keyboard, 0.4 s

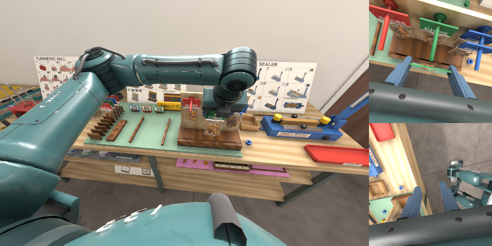R 413 154 160, 0 100 -1, -10 -1 -99, 35. L 111 263 341, 5 87 49, 99 0 -10, 69. Base. Head 14 42. Camera 486, 0 67 74, 100 0 0

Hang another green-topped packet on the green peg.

L> f2 w12 x8
